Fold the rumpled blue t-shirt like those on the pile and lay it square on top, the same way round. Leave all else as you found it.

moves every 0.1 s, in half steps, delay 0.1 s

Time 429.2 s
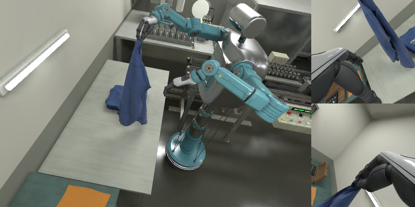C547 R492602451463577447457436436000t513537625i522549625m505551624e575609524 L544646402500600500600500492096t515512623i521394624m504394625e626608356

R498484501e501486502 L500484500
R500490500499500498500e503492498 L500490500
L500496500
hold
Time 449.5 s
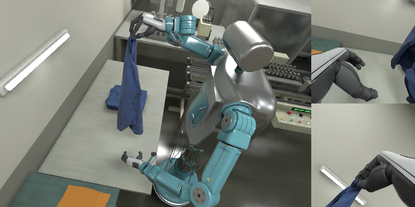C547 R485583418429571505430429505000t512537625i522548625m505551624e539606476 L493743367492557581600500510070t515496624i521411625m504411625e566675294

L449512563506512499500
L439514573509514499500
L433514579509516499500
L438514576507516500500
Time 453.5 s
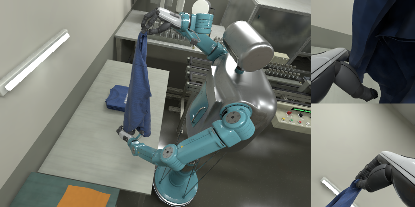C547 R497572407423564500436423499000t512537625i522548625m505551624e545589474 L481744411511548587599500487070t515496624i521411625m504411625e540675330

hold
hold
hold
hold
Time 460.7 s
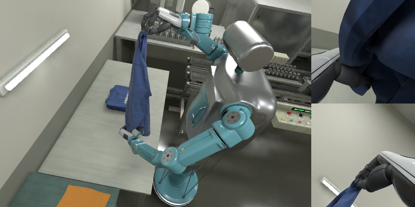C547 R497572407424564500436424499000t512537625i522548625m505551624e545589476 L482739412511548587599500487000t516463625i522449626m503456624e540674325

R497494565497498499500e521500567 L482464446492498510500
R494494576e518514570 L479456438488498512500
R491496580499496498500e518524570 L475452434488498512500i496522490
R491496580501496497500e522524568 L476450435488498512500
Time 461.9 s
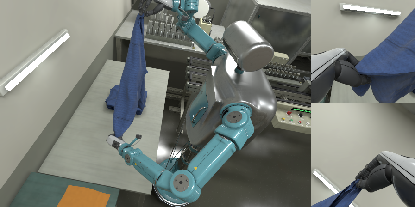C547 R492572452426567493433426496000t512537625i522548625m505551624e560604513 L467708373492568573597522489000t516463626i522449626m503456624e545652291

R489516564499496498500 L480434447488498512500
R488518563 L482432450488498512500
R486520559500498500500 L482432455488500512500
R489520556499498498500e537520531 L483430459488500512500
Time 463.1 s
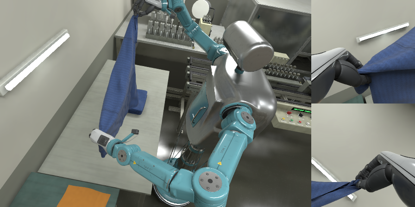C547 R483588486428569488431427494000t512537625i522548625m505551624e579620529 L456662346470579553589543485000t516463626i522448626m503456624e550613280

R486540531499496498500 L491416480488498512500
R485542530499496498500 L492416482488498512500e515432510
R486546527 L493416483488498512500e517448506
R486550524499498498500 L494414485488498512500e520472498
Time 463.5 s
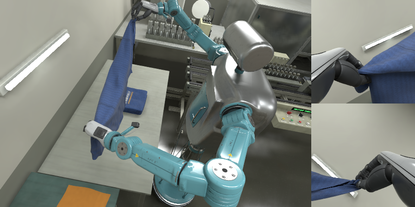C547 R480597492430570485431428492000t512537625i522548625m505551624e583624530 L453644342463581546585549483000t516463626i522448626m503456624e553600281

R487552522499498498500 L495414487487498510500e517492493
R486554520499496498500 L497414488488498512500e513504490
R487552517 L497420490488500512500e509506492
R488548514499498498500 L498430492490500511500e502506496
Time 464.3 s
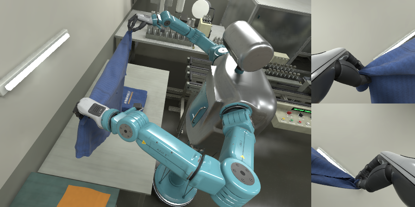C547 R476615498431570482430429491000t512537625i522548625m505551624e587629532 L452616338451581533579557477000t516463626i522448626m503456624e556600279

hold
hold
hold
hold
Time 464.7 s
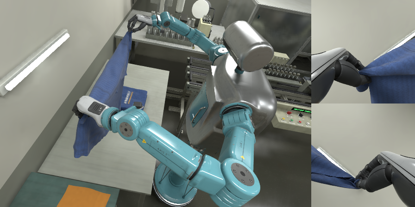C547 R476615499431570482430429491000t512537625i522548625m505551624e587629532 L452615338451581533579557477000t516463626i522448626m503456624e556600279

hold
hold
hold
hold
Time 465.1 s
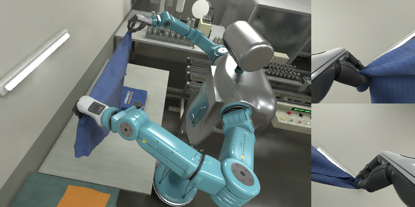C547 R476615498431570482430429491000t512537625i522548625m505551624e587629532 L452615338451580533579557477000t516463626i522448626m503456624e556600279

hold
hold
hold
hold
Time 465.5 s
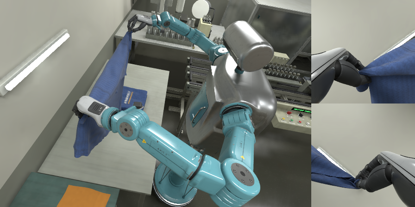C547 R476615498431570482430429491000t512537625i522548625m505551624e587629532 L452615338451580533579557477000t516463626i522448626m503456624e556600279

hold
hold
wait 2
R500504500502498492500 L502504499495500496500
R503508501504498484500 L502508499492502491500
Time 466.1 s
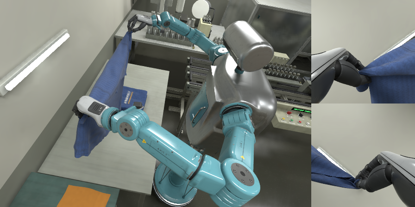C547 R476616498433572482428431490000t512537625i522548625m505551624e587629532 L452616337452581532579556477000t516463626i522448626m503456624e556600279

R503510501507500477500 L502510499489504486500e486500508
R503512501507500473500 L503514498486504480500
R503514501508500470500 L503516498485504479500
R504514500509500469500 L504514500485504479500
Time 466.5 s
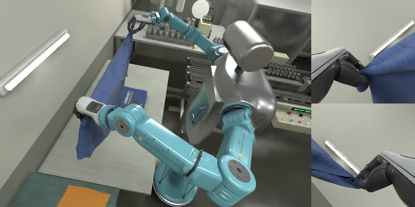C547 R477619499448584485417446487000t512537625i522548625m505551624e582626530 L453619337463590525585543470000t516463626i522448626m503456624e553599282

R504514500509498469500 L504514500485504479500m502507496
R503514501509498469500 L504514500486502480500
R502516499508500470500 L503516498486502480500
R502516499509500472500 L503516498485504479500m501508495
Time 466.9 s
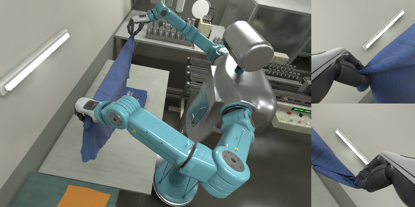C547 R478622499468594491407467484000t512537625i522548625m505551624e575622527 L454622336478596516590527464000t516463626i522448626m504455625e549596286

R503514501510500471500 L503516498483504480500
R503514501509500469500 L502516499484504481500
R503514501509500472500 L502514499487502482500
R502512499508500474500 L502512499487502482500
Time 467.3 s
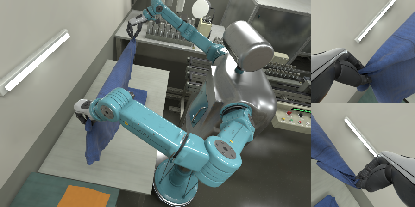C547 R480626499489599496402489482000t512537625i522548625m505551624e567618522 L455626336492600506591510460000t516463626i522448626m505455625e544593291

R502510499507500480500 L503510498489502486500
R503506501505500485500 L503508501492502491500
hold
R500500500
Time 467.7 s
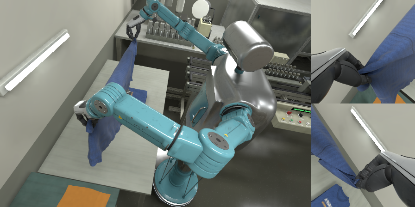C547 R480628499500600500402500482000t512537625i522548625m505551624e564616519 L456628336499600500591501459000t516463626i522448626m505455625e542592295

hold
hold
hold
R501500502
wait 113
R506488490500500504500 L503520498505500497500
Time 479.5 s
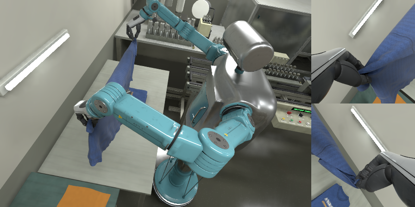C547 R480628499500600500402500482000t512537625i522548625m505551624e564616519 L456628336499600500591501459000t517463626i522448626m505455625e542592294

R511474479499500510500e512494509 L506542499511498496500
R517460469499502514500e517490513 L511564498518496494500e509528476
R520454463499504517500e516488511 L512576500522494494500e511532472
R519450458499504517500 L513582502522494494500
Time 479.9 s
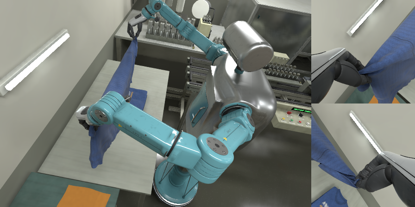C547 R482622494492600499402492483000t512537625i522548625m505551624e567614521 L457638336502600509592501461000t516463626i522448626m505455625e543597290

R519450458499502517500 L513584506522494494500
R518450457499502517500 L511582507522496494500
R517448455497504518500 L512582509522496494500
R516446453498504515500 L512582509520494495500
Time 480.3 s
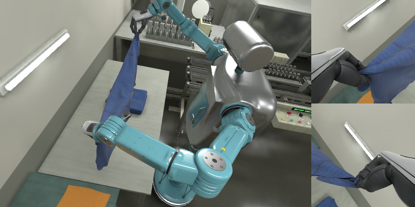C547 R486611485479598499403479485000t512537625i522548625m505551624e568612521 L460655338506597525594503465000t516463626i522448626m505455625e545607285

R516446453498502515500 L512582512520494495500e498536492
R515444451498502515500 L512582516520496495500e495536496
R515446451498502515500 L511582519518496494500e495540499
R513448448499502514500 L512582521518494494500e496540500
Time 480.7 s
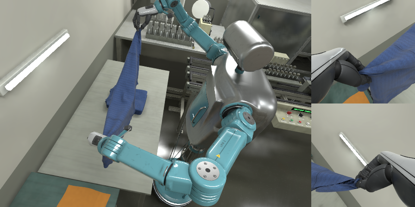C547 R489599475468595498406468488000t512537625i522548625m505551624e566607519 L463673342509592539595504469000t516463626i522448626m505455625e544615284

R514450445499502514500 L513580522519494496500
R514452441498502515500 L513574525520496495500
R513456439499502517500 L514570527520496495500
R512460435499504517500e482470473 L515570533520494495500
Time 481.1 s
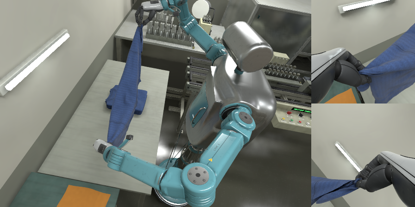C547 R491589463457590497410457490000t512537625i522548625m505551624e562602514 L465689347511585551596504473000t516463626i522448626m505455625e543626285

R511462428498504515500e481466467 L516568539519494496500
R511462424498502515500 L517566544519496496500
R510466422499502517500 L518566545520496495500
R509470420499504517500 L518562545520494495500e509576515
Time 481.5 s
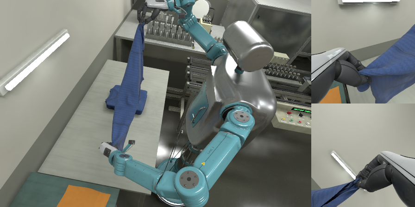C547 R493580447447585497416447493000t512537625i522548625m505551625e557595506 L469703356512577563597504477000t516462626i522448626m505455625e542639288

R510476419499504517500 L520558546519494493500e516582519
R510480419499502517500 L520556546520494495500e522586522
R510482419499502517500 L522554545522494494500e528588528
R510486419500502519500 L522552545522494494500e531588533
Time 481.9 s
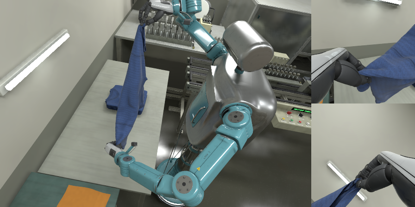C547 R494575430437577498423437495000t512538624i522548625m505551624e552589494 L473715367513566574598503481000t516462626i522448626m505455625e546656292

R510486419498504520500 L521550543522494494500e531582537
R511490424497504518500 L522544541520494495500e530572538
R509492432498502515500 L519536535519496496500e530562538
R506496448500502512500 L515528529515496498500
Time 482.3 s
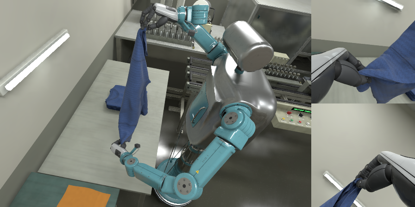C547 R496572414427568499432427498000t512538624i522548625m505551624e549585482 L477725376512553584599501485000t516462626i522448626m505455625e552672300

R505498462501502509500 L511520522512496497500
R502500480499500505500 L505510513
hold
R500500500
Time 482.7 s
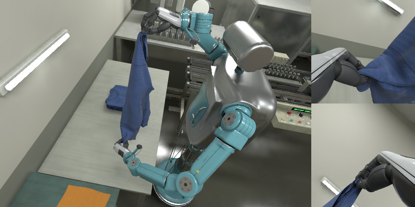C547 R497572407423564499436423499000t512538624i522548625m505551624e548584477 L479728380512546588599500487000t516462626i522448626m505455625e555676304

hold
hold
hold
Lt502474489i497516493m500503497
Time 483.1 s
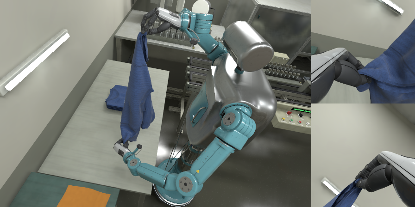C547 R497572407423564499436423499000t512538624i522548625m505551624e548584477 L479728380512547588599500487000t516462626i522448626m505455625e555676304

Lt500496497i499498499m499485502
Lt499516499i500480499m499472501
Lt499523500i501478499m500471501
Lt499523500i500479499
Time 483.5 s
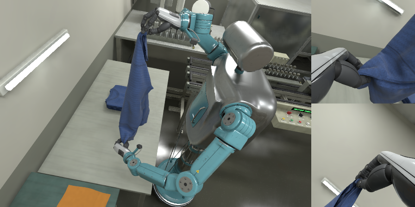C547 R497572407423564499436423499000t512538624i522548625m505551624e548584477 L479728380512547588599500487016t515468624i521437626m504436626e555676304

Lt500511499i500490499
Lt500503500i500497500
hold
hold
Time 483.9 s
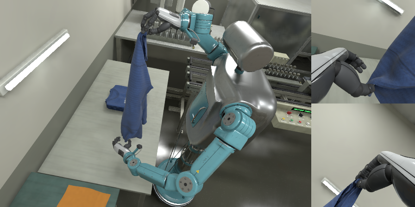C547 R497572407423564499436423499000t512538624i522548625m505551624e548584477 L479728380511547588599500487046t515484624i521422625m504423626e555676304

Li500501500
hold
hold
hold
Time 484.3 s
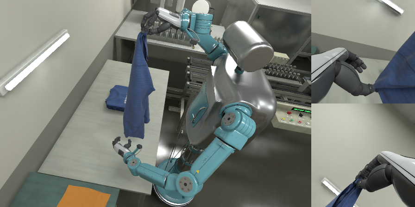C547 R497572407423564499436423499000t512538624i522548625m505551624e548584477 L479728380512547588599500487045t515483625i521423625m504423626e555676304

hold
hold
hold
hold
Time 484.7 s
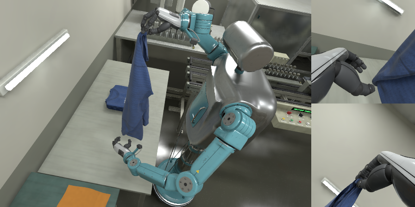C547 R497572407423564499436423499000t512538624i522548625m505551624e548584477 L479728380512547588599500487045t515483625i521423625m504423626e555676304

hold
hold
hold
hold
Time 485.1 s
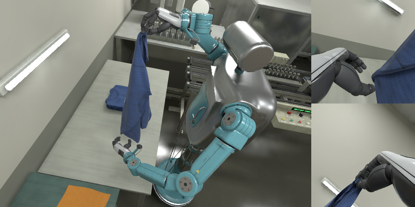C547 R497572407423564499436423499000t512538624i522548625m505551624e548584477 L479728380512547588599500487045t515483625i521423625m504423626e555676304

hold
hold
hold
hold
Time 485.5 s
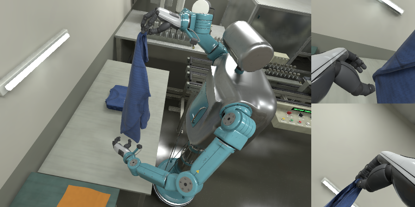C547 R497572407423564499436423499000t512538624i522548625m505551624e548584477 L479728380512547588599500487045t515483625i521423625m504423626e555676304

hold
hold
hold
hold
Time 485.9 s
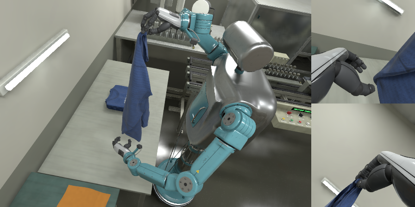C547 R497572407423564499436423499000t512538624i522548625m505551624e548584477 L479728380512547588599500487045t515483625i521423625m504423626e555676304

hold
hold
hold
hold
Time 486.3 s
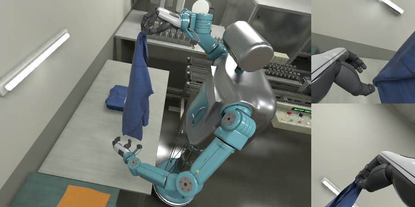C547 R497572407423564499436423499000t512538624i522548625m505551624e548584477 L479728380512547588599500487045t515483625i521423625m504423626e555676304

hold
hold
hold
hold
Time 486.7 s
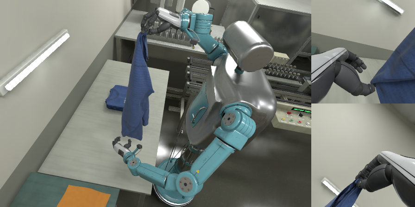C547 R497572407423564499436423499000t512538624i522548625m505551624e548584477 L479728380512547588599500487045t515483625i521423625m504423626e555676304

hold
hold
hold
hold
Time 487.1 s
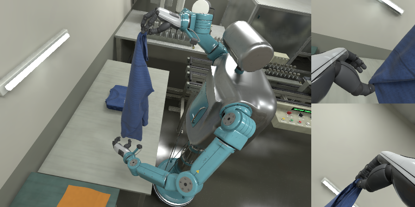C547 R497572407423564499436423499000t512538624i522548625m505551624e548584477 L479728380512547588599500487045t515483625i521423625m504423626e555676304

hold
hold
hold
hold
hold
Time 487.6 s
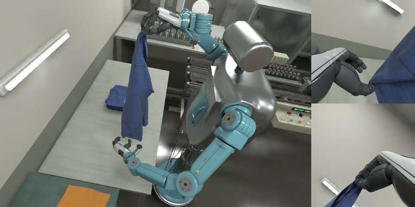C547 R497572407423564499436423499000t512538624i522548625m505551624e548584477 L479728380512547588599500487045t515483625i521423625m504423626e555676304

hold
hold
hold
hold
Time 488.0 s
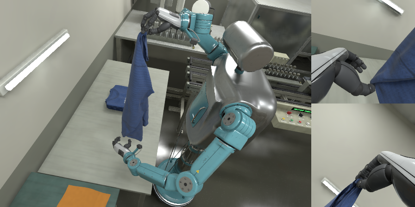C547 R497572407423564499436423499000t512538624i522548625m505551624e548584477 L479728380512547588599500487045t515483625i521423625m504423626e555676304

hold
hold
hold
hold
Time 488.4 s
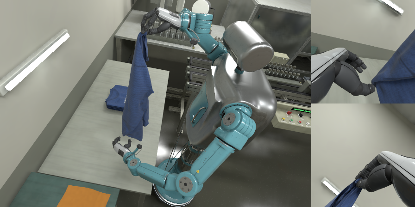C547 R497572407423564499436423499000t512538624i522548625m505551624e548584477 L479728380512547588599500487045t515483625i521423625m504423626e555676304

hold
hold
hold
hold
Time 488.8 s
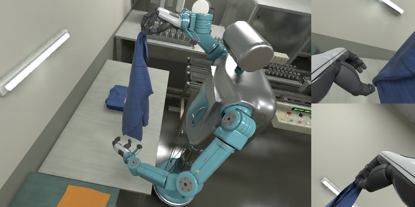C547 R497572407423564499436423499000t512538624i522548625m505551624e548584477 L479728380512547588599500487045t515483625i521423625m504423626e555676304

hold
hold
hold
hold
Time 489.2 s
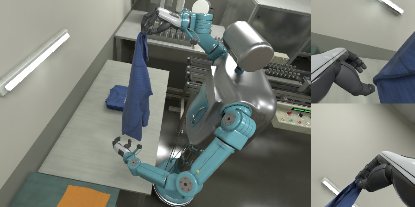C547 R497572407423564499436423499000t512538624i522548625m505551624e548584477 L479728380512547588599500487045t515483625i521423625m504423626e555676304

hold
hold
hold
hold
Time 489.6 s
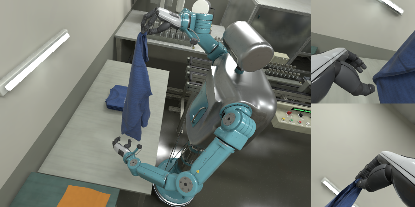C547 R497572407423564499436423499000t512538624i522548625m505551624e548584477 L479728380512547588599500487045t515483625i521423625m504423626e555676304

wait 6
L503498498495502508500
L507494496490506515500
L509492495486508524500
L510490494484510528500
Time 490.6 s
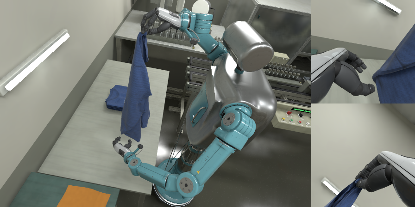C547 R497572407423564499436423499000t512538624i522548625m505551624e548584477 L480727379510551585598507484045t515483625i521423625m504423626e556676302

L512490493483512531500
L511490496483512531500
L512490497483512531500
L512490497483512531500
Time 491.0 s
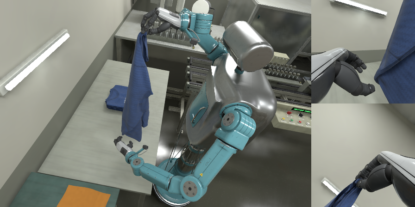C547 R497572407423564499436423499000t512538624i522548625m505551624e548584477 L482726378504563577593526474045t515483625i521423625m504423626e560676299

L511490496483512531500
L512490497483510531500
L512492497483510531500
L511492498483512531500
